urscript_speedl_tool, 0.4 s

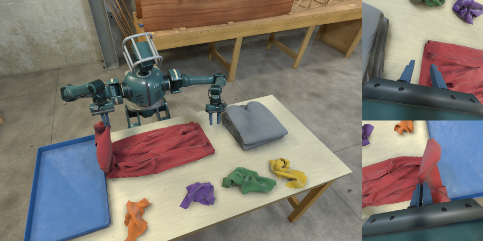R -389 818 807, 7 97 -25, -95 -1 -32, 4. L 214 977 977, 2 90 -43, -95 -11 -29, 40. Base. Camera 1938, 0 70 71, 100 0 0

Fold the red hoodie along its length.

speedl(in_tool([-0.013, -0.134, 0.064, -0.11, -0.03, 0.00]), a=5) # right
rq_move(255) # right
speedl(in_tool([0.000, 0.000, 0.000, 0.00, 0.00, 0.00]), a=5) # left
rq_move(162) # left
set_base([0.000, 0.000, 0.000])
